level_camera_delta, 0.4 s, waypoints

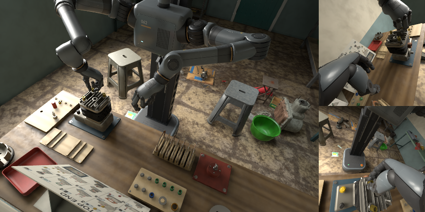R -269 630 694, -20 98 -10, 87 22 45, 4, tips 17 37 124, 24 57 125, 6 59 125, -13 40 64. L -11 589 568, 0 100 0, 87 0 50, 47, tips 17 -15 124, 26 -78 125, 6 -78 125, -13 -40 66. Base. Camera 832, 7 72 69, 100 -9 0

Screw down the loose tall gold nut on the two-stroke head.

R503500500499608499496t503519493i499491497m500489495r500500496 L499500501500500500501t500500500i500500500m500500500r500500499 B500500500
